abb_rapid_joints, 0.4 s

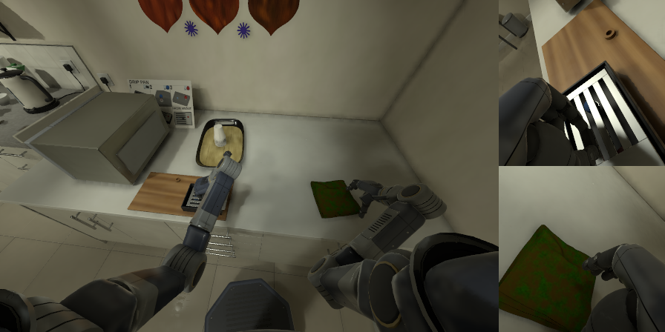R joints 28 15 29 106 21 -94 -45, 378 -451 139, 0 0 -100, 99 -11 0, 96, tips 15 -12 123, 21 104 125, 4 106 125, -13 107 122, -28 104 102. L joints -25 32 -2 69 -37 -107 95, 510 127 82, 0 0 -100, -22 -98 0, 9, tips 15 -31 124, 15 -64 125, 6 -45 62, -10 -43 56, -22 -42 51. Torso joints 658. Base. Head -6 49. Camera 111 -10 716, 65 -7 -76, -11 -99 0
T_ROB_R: MoveAbsJ [28.1,15.3,29.2,105.8,20.9,-94.4,-45.2], vmax, fine, tool0;
T_ROB_R: g_MoveTo 96.0;
T_ROB_R: Set_thumb [15.0,-12.1,123.1];
T_ROB_R: Set_index [20.6,104.0,124.8];
T_ROB_R: Set_middle [4.1,106.3,125.5];
T_ROB_R: Set_ring [-12.5,106.7,121.6];
T_ROB_R: Set_little [-28.2,104.4,102.2];
T_ROB_L: MoveAbsJ [-24.9,31.9,-2.0,69.0,-36.7,-107.1,94.7], vmax, fine, tool0;
T_ROB_L: g_MoveTo 8.8;
T_ROB_L: Set_thumb [15.1,-30.8,123.9];
T_ROB_L: Set_index [15.1,-63.8,124.9];
T_ROB_L: Set_middle [6.4,-45.3,62.3];
T_ROB_L: Set_ring [-9.9,-42.5,55.8];
T_ROB_L: Set_little [-21.9,-42.2,50.9];
Set_torso [658.4];
Set_base [0.0,0.0,0.0];
Set_head [-6.4,49.4];

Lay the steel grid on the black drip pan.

T_ROB_R: Set_thumb [15.1,-12.1,123.3];
T_ROB_R: Set_index [20.6,105.2,125.1];
T_ROB_R: Set_middle [4.2,106.1,125.5];
T_ROB_R: Set_ring [-12.6,106.7,121.6];
T_ROB_L: MoveAbsJ [-22.5,27.3,-1.0,76.6,-35.7,-102.4,94.0], vmax, fine, tool0;
T_ROB_L: g_MoveTo 0.0;
T_ROB_L: Set_thumb [17.4,-52.2,116.7];
T_ROB_L: Set_index [19.3,-42.3,117.1];
T_ROB_L: Set_middle [6.3,-44.6,62.9];
T_ROB_L: Set_ring [-10.4,-42.1,56.4];
T_ROB_L: Set_little [-21.2,-41.4,51.5];
